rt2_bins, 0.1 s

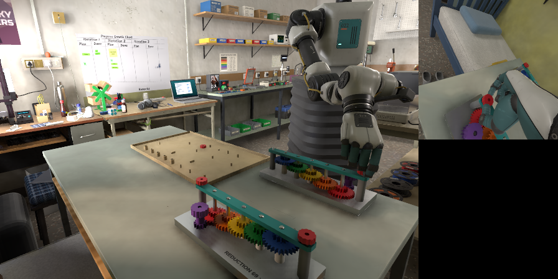R 652 -206 907, 0 -2 -100, 97 -25 0, 10, tips 18 29 107, 17 65 109, 6 45 71, -10 42 62, -21 40 56. Base. Camera 1184 -528 1160, -95 -4 -30, -4 100 -3

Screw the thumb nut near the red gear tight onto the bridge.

0 128 128 128 128 128 128 216 128 128 128 129 130 128 128 128 128 128 128 128 128 128 128 128 128 128
